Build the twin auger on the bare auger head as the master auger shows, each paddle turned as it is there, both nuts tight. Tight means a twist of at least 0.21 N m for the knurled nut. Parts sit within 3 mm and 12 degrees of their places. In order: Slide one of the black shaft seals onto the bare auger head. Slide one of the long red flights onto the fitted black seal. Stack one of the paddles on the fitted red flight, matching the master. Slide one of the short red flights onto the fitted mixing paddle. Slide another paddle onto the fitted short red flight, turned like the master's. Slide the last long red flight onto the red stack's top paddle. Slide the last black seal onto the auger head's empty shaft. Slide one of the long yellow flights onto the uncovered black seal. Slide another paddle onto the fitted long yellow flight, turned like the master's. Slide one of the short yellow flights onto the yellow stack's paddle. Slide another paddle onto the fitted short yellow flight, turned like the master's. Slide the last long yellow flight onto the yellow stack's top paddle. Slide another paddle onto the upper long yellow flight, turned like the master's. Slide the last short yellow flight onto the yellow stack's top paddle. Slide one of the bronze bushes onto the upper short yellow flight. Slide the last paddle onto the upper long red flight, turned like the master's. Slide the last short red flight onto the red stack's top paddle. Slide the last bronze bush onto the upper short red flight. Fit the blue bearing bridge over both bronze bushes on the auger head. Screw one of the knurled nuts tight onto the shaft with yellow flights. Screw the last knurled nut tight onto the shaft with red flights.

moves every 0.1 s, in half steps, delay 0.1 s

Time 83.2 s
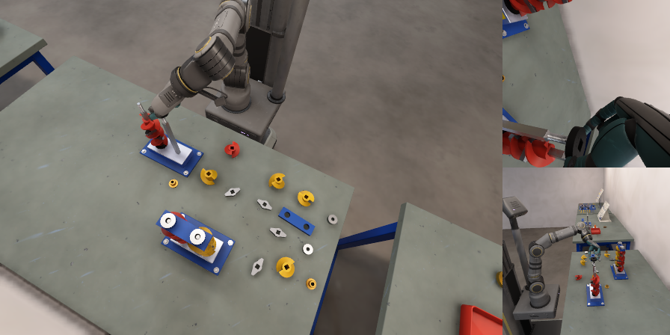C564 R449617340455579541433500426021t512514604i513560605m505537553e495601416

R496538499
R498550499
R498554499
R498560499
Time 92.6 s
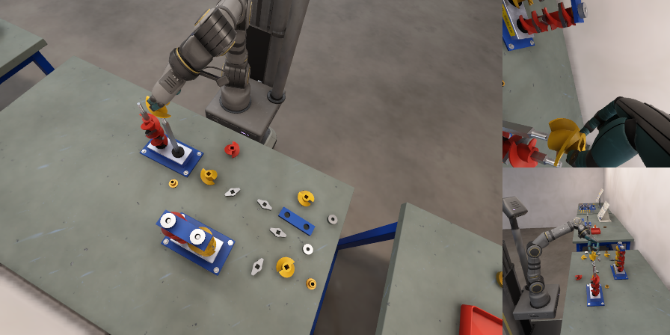C564 R450609340448579532448501415012t513521604i513555605m506538553e495600420

R498502499499500502500
hold
hold
R499502497500498500500
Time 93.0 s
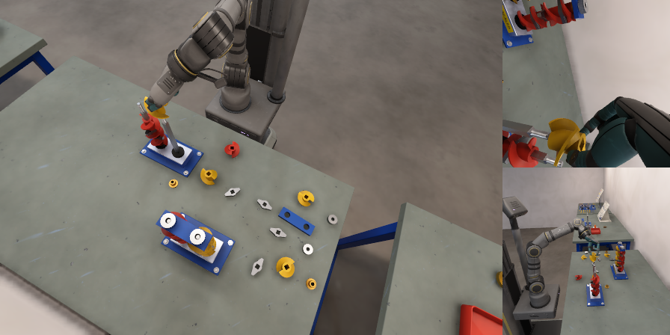C564 R449609340448579532447500415012t513521604i513555605m506538553e495600420

R499508497500494500500
R499522497
R498538499
R498548499
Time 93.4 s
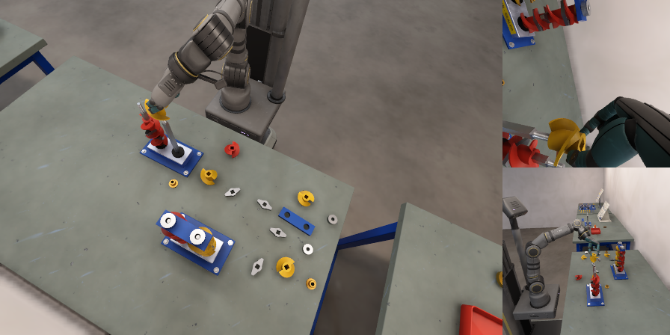C564 R449613340447579531449500414012t513521604i513555605m506538553e495600422

R498552499
R498558499
R498566499
R497584501
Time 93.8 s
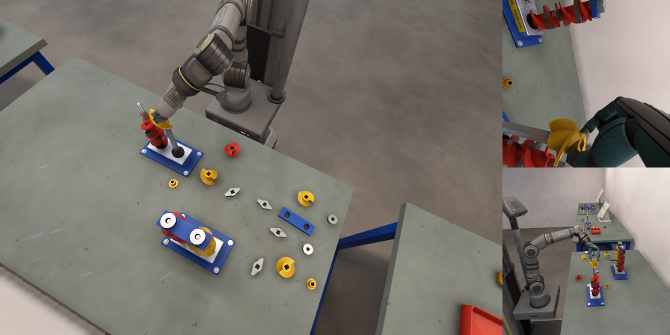C564 R449621339446579531449500414012t513521604i513555605m506538553e496600424

R498604499
R498622499
R498626499
R498622499
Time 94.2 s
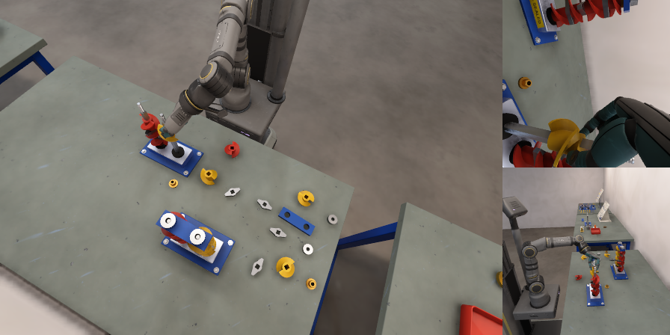C564 R449643340446578531449500414013t513521604i513554605m506538553e496600426

R498612499
R498588499
R498564499t502513497
R500534500
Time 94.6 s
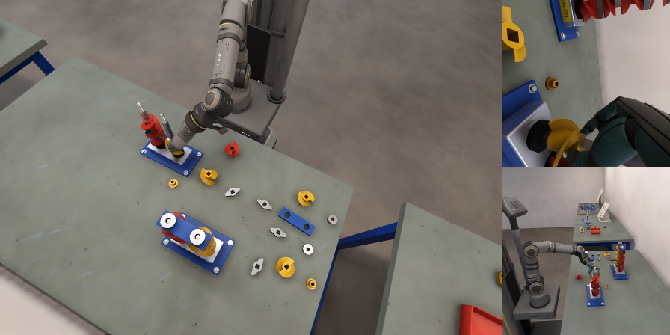C564 R449659340446578531449500414012t513521604i513554605m506538553e496600424

hold
hold
R498502499501500498500
hold
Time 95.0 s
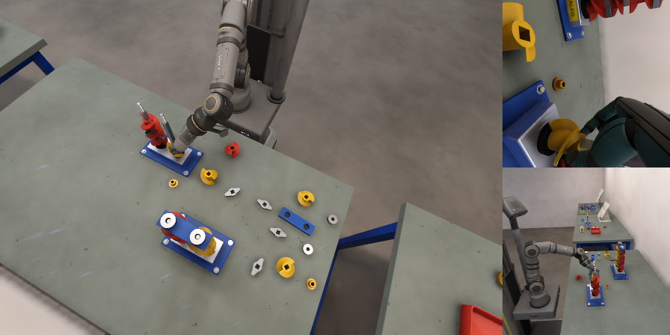C564 R449661340447579531449500414012t514521605i513554605m506538553e496600423

hold
Rt502510498i501491498
Rt500503499i500497499
Rt500499500i500501500
R501498498t500499500i500501500
R508482495t500498500i500502500
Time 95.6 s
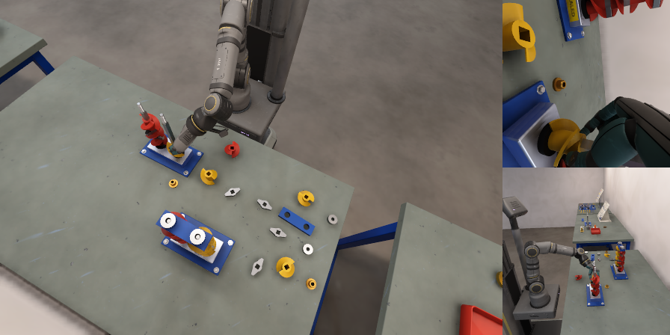C564 R449662340447579531449500414015t513519605i513556606m506538553e496600423

R520464486t500498500i500502500
R544454473t500495500i500506500m500500501
R563456461t500495500i500507500m500499504
R567466460t500497500i500506500m500498506
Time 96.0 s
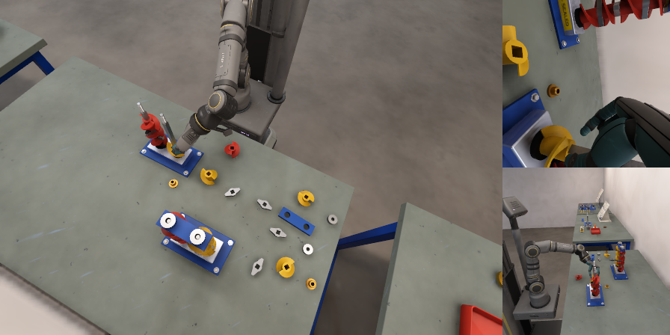C564 R454656337447579531449500414020t513516605i513560606m506538554e496600423

R555474466m500499506
R530486481m500500505
R512494491
Rm500500502
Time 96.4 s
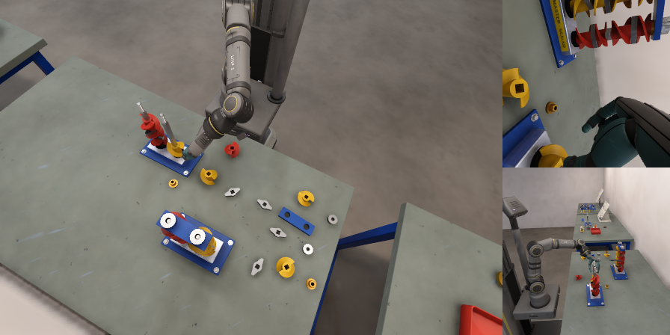C564 R463652331447579531449500414024t513514605i513564606m506536561e496600418

hold
hold
B500503500
B500511500
B500524500
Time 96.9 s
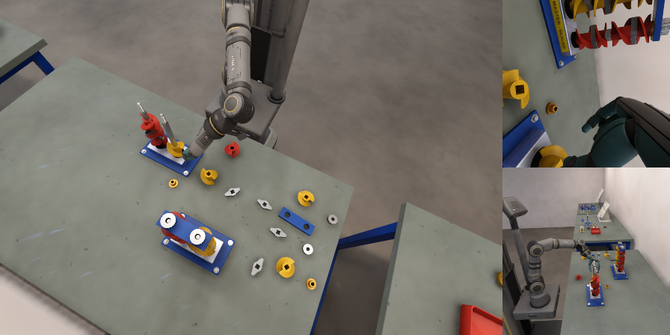C564 R464652331447579531449500414024t513514605i513565606m506536562e498600417

B500537500
B500548500
B500557500
B500564500
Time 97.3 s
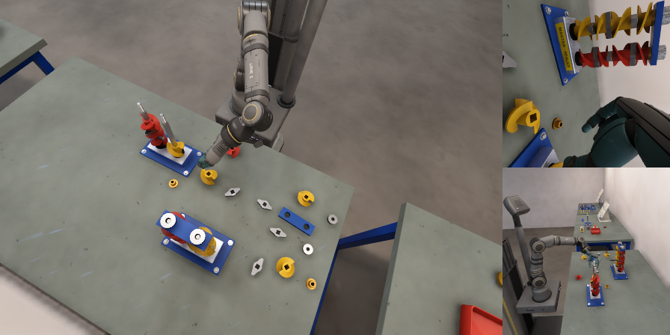C564 R478652324447579531449500414024t513514605i513565606m506536562e508600412

B500568500
B500570500
B500569500
B500564500
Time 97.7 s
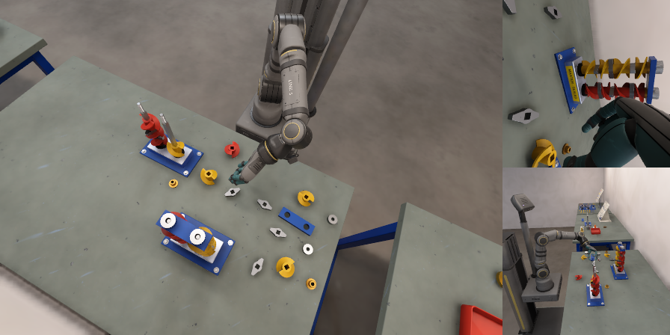C564 R502652312447579531449500414024t513514605i513565606m506536562e532600400

B500557500
B500548500
B500538500
B500525500
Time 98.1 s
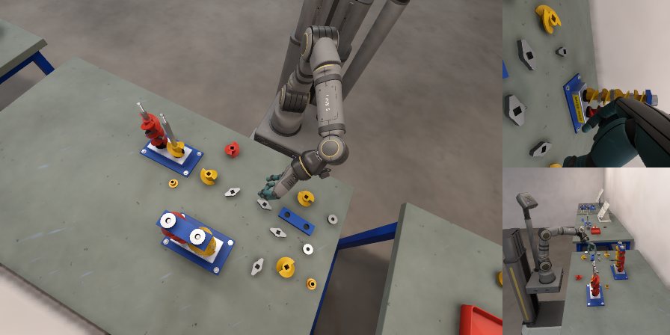C564 R522652302447579531449500414024t513514605i513565606m506536562e553600390

B500512500
hold
hold
hold
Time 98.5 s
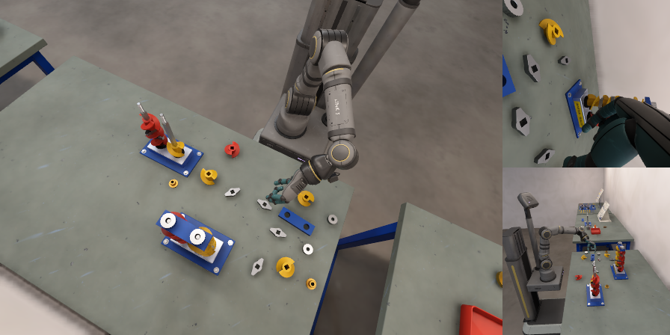C564 R526652300447579531449500414024t513514605i513565606m506536562e559600387

hold
R483508505500508500500t500495500i500505500
R467518509500520500500t500490500i500510500
R441534515500534500500t500485500i500515500
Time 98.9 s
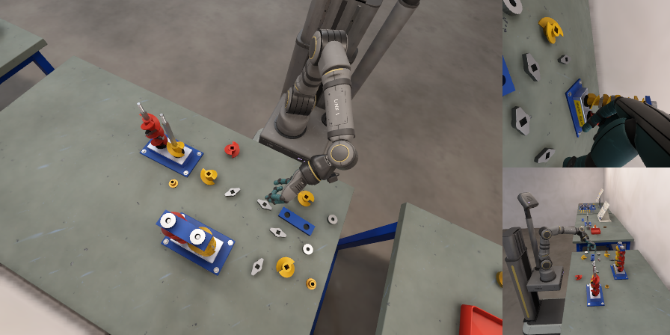C564 R525652301448579532447500415027t513512605i513567606m506536562e559600387

R423544519500544500500t500488500
R408550520500552500500
R402550518500556500500
R402550518500554500500
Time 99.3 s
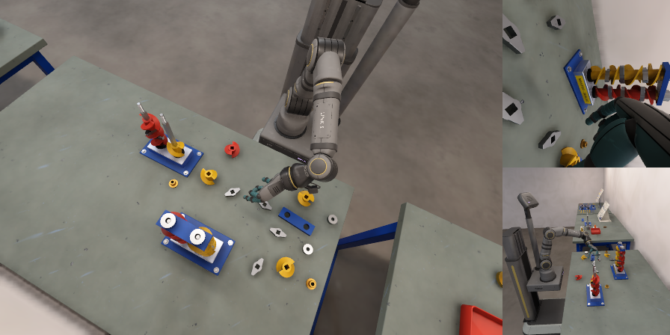C564 R512660304459579545426500432047t513498605i513580606m506536562e557602380

R408550518500548500500
R433548514500534500500
R461546509499520502500
R486532503
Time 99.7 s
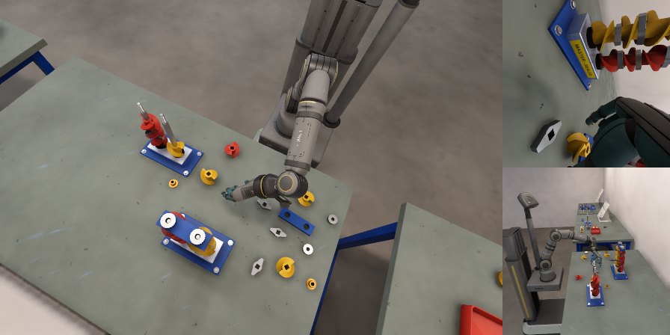C564 R498669307473579555411501455048t513498605i513580606m506536562e552606369

hold
R500502500500500500500
hold
hold
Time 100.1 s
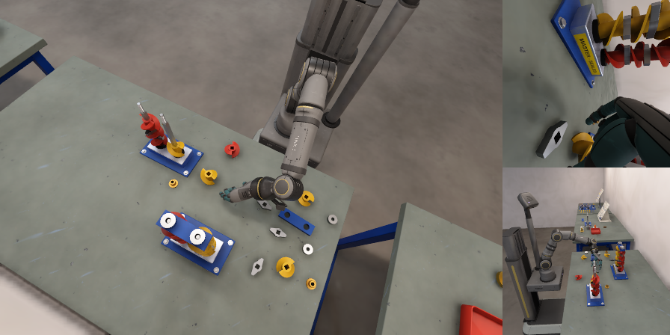C564 R497672308473579555410500457048t513498605i513580606m506536562e552607367

R497522501
R497542501
R498554499
R500548500
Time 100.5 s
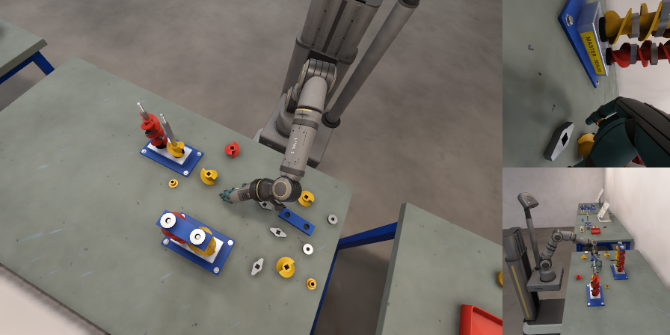C564 R497676308473579556410500457048t513498605i513580606m506536562e551608366

R500530500
hold
R498502499
hold
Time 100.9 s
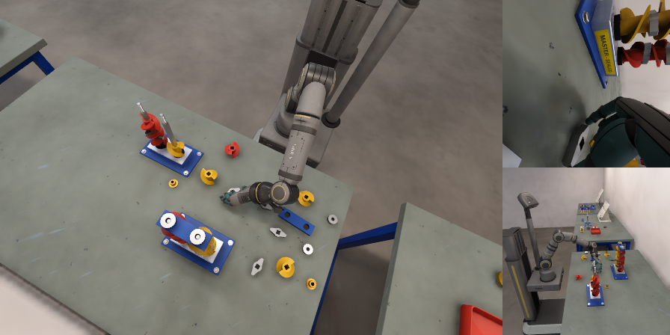C564 R497681308473579555410500457045t513500605i513578606m506536562e551609364

hold
Rt500504500i500496500
hold
Rt500504500
Rt500504500i500497500
Rt500504500i500497500
Rt500504500i500497500
Rt500503500i500497500
Rt500503500i500497500
Rt500503500i500497500
Rt500501500i500498500
Rt500506500i500494500m500500499
Rt500511500i500489500m500500497
R499486502
R497464501500498500500t501512499i501488499m500500497
